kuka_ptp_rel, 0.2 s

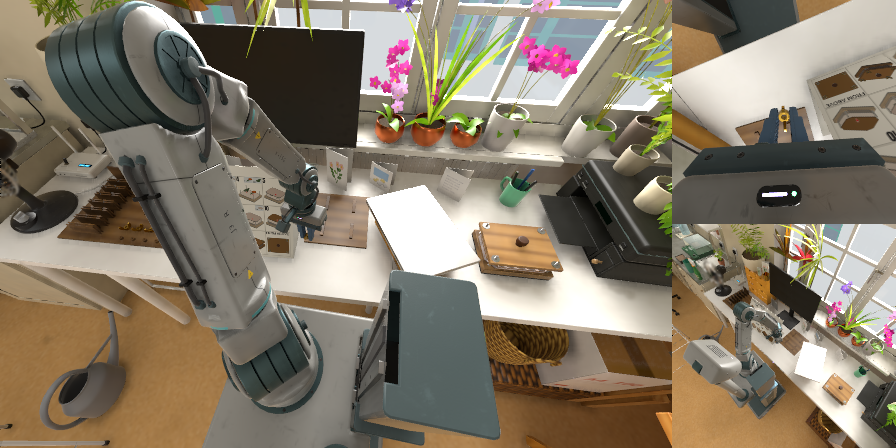R joints 48 21 -42 137 29 30 -12, 92 -336 155, 0 0 -100, 98 -19 0, 15. Torso joints 505. Base. Head -80 53. Camera -64 76 774, 10 -60 -80, -99 -17 0

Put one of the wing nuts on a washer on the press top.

PTP_REL {A1 8.87, A2 0.36, A3 -1.53, A4 -1.19, A5 0.61, A6 1.60, A7 -12.11}
GRIP(0.5)
SET_torso({t1 -1.2})
